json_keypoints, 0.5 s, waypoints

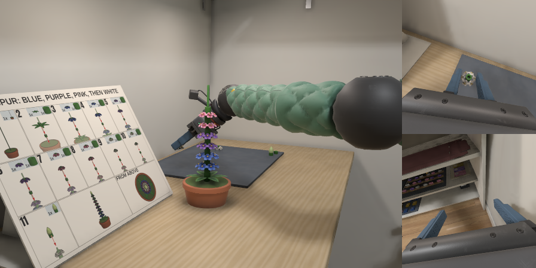R 454 -242 565, 84 0 -54, 0 -100 0, 110. L 1069 230 849, 75 16 -64, 21 -98 0, 33. Base. Camera 493 1173 1082, 46 -87 -18, -88 -47 1
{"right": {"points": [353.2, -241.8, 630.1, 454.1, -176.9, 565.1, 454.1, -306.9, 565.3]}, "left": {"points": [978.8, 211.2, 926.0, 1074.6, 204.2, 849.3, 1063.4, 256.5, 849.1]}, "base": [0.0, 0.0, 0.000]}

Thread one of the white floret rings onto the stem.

{"right": {"points": [353.3, -241.6, 630.2, 454.2, -176.8, 565.0, 454.2, -306.8, 565.3]}, "left": {"points": [896.0, 248.1, 1006.9, 990.8, 250.6, 929.6, 977.5, 296.5, 929.6]}}
